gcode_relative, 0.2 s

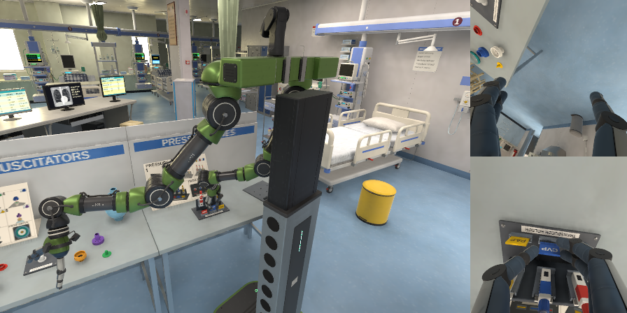R 444 -19 822, 7 -2 -100, -1 100 -2, 29, tips 0 -24 145, 12 20 146, -12 25 147. L 320 820 986, 18 44 -88, -89 -30 -34, 126, tips 0 75 145, 12 -73 147, -12 -73 147. Base. Camera -603 794 1717, 67 -63 -39, -68 -73 2

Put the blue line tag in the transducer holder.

T1 G91 G1 X0.1 Y0.3 Z-3.6 A0.0 B0.0 C0.0 S12.2
T1 M100 (thumb) 0.0 3.1 -1.1
T1 M100 (middle) 0.0 -2.6 -0.9
